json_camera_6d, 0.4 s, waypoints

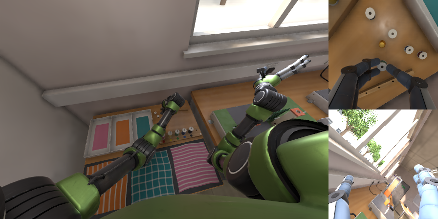R 550 -205 512, 69 -72 6, 22 13 -97, 126, tips 0 -75 146, 12 74 147, -12 74 147. L 23 38 872, 1 57 82, -81 -48 34, 11, tips 0 14 144, 12 -14 146, -12 -13 145. Base. Head -10 55. Camera 791, 0 -57 -82
{"right": {"position": [0.550, -0.205, 0.512], "rotation": [-0.688, -0.684, -0.243, 0.215, 0.127, -0.968], "gripper": 0.126, "thumb": [0.000, -0.075, 0.146], "index": [0.012, 0.074, 0.147], "middle": [-0.012, 0.074, 0.147]}, "left": {"position": [0.023, 0.038, 0.872], "rotation": [-0.583, 0.671, -0.457, -0.812, -0.476, 0.338], "gripper": 0.011, "thumb": [0.000, 0.014, 0.144], "index": [0.012, -0.014, 0.146], "middle": [-0.012, -0.013, 0.145]}, "base": [0.000, 0.000, 0.000], "head": [-0.174, 0.961]}

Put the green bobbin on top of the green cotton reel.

{"right": {"position": [0.550, -0.205, 0.512], "rotation": [-0.688, -0.684, -0.243, 0.215, 0.128, -0.968], "gripper": 0.126, "thumb": [0.000, -0.075, 0.146], "index": [0.012, 0.074, 0.147], "middle": [-0.012, 0.074, 0.147]}, "left": {"position": [0.025, 0.008, 0.818], "rotation": [-0.663, 0.617, -0.424, -0.749, -0.543, 0.380], "gripper": 0.000, "thumb": [0.000, 0.009, 0.142], "index": [0.012, -0.009, 0.144], "middle": [-0.012, -0.008, 0.143]}, "base": [0.000, 0.000, 0.000], "head": [-0.174, 0.961]}
